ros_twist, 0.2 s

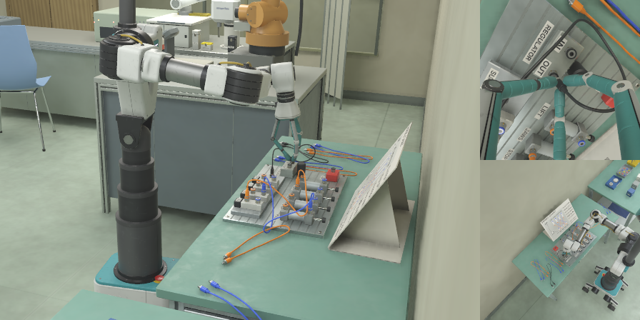R 531 90 82, 15 1 -99, 99 -2 15, 9, tips 0 -11 198, 10 5 199, -9 5 199. Base. Camera 688 -1800 787, -16 92 -36, 98 19 3

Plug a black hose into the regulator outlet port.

twist: {linear: {x: 0.001, y: -0.002, z: 0.000}, angular: {x: 0.00, y: 0.00, z: 0.00}}
gripper: {position: 0.000}
thumb: {thumb_x: 0.000, thumb_y: 0.000, thumb_z: 0.000}
index: {index_x: 0.000, index_y: 0.000, index_z: 0.000}
middle: {middle_x: 0.000, middle_y: 0.000, middle_z: 0.000}
cmd_vel: {linear: {x: 0.000, y: 0.000}, angular: {z: 0.00}}
